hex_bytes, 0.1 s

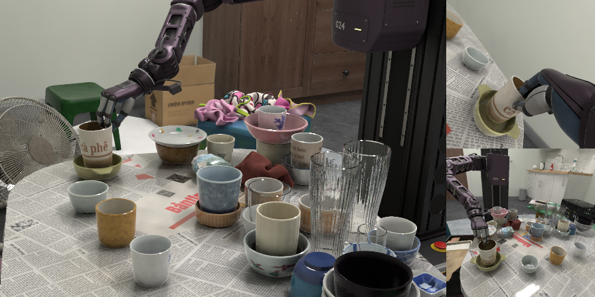R -238 462 1407, -30 92 -24, -68 -39 -63, 0, tips 12 34 104, 18 46 105, 4 46 105, -9 36 47, -18 35 43. Camera 569, 1 34 94, 100 -3 0

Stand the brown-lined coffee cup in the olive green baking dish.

8057ED8147F87FC7FFFFF800800800800800800800800800800800800800800800
